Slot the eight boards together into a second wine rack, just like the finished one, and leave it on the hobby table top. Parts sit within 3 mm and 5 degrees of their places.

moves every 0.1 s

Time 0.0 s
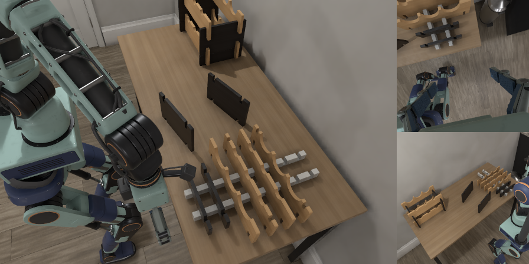C554 R473659310502600499538498407138e414548359

hold
B505501499
B517505497
B530508496
B535510495
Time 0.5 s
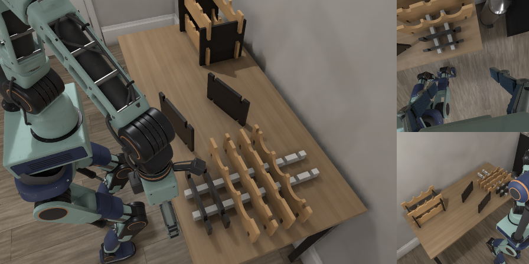C554 R479659314502600499537498407138e420548363

B527508496
B512504498
hold
hold
hold
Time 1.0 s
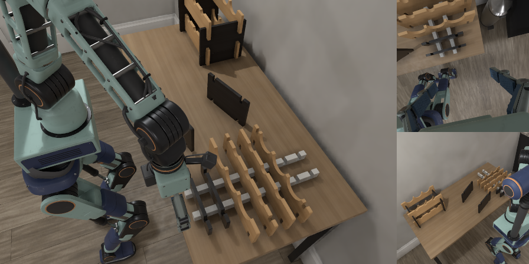C554 R483659317502600499536498407138e425548367

hold
hold
R502498503500502500460
R504496506500505500460
R505499508500509500460
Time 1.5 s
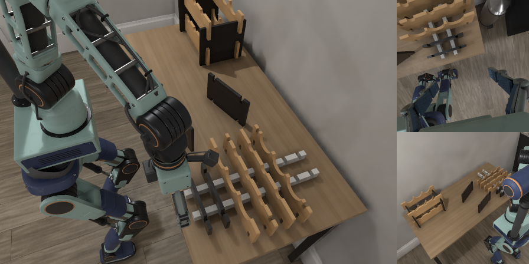C554 R484659319502600499531498405128e425548368

R505504508500513500460
R505508508500517500460
R505509509500518500460
R505510509500518500460
R506510509500518500460
